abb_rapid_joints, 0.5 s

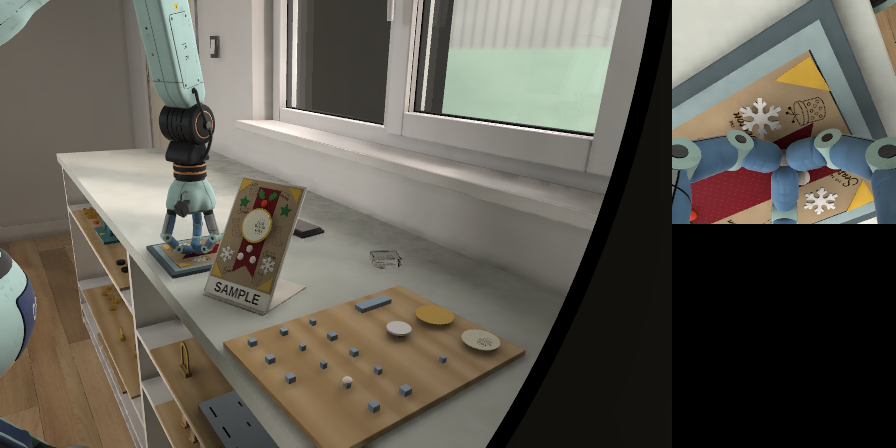R joints -20 34 124 -13 14 -89, 341 141 15, 0 0 -100, -52 86 0, 6, tips 0 -11 133, 10 5 134, -10 6 133. Torso joints 258. Base. Camera 60 -740 373, 55 78 -31, 83 -56 4
MoveAbsJ [-20.4,33.9,124.4,-12.6,13.7,-88.8], vmax, fine, tool0;
g_MoveTo 6.1;
Set_thumb [0.0,-10.7,132.7];
Set_index [9.7,5.2,133.5];
Set_middle [-9.6,6.2,132.5];
Set_torso [257.9];
Set_base [0.0,0.0,0.0];

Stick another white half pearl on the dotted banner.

MoveAbsJ [-20.3,34.8,124.2,-13.2,13.1,-88.2], vmax, fine, tool0;
g_MoveTo 0.3;
Set_thumb [0.0,-8.6,131.0];
Set_index [5.9,3.8,131.1];
Set_middle [-6.9,3.8,130.6];
Set_base [0.0,0.2,0.0];
